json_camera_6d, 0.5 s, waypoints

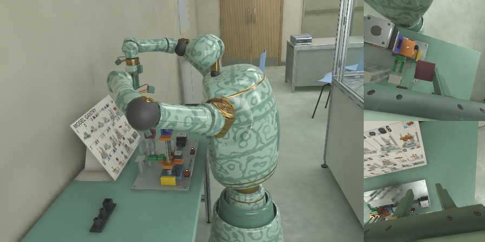R -237 -172 1563, 7 93 37, 14 -38 92, 50. L -123 36 1135, 47 83 30, -9 38 -92, 36. Base. Camera 704, -8 -92 -37
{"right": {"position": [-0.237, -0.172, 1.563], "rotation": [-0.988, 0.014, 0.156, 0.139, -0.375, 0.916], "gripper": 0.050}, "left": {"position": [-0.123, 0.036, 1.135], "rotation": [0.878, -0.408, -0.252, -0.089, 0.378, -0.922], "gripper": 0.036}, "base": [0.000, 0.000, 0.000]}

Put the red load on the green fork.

{"right": {"position": [-0.237, -0.172, 1.563], "rotation": [-0.988, 0.014, 0.156, 0.140, -0.374, 0.917], "gripper": 0.050}, "left": {"position": [-0.144, -0.001, 1.180], "rotation": [0.871, -0.402, -0.283, -0.123, 0.381, -0.916], "gripper": 0.030}, "base": [0.000, 0.000, 0.000]}
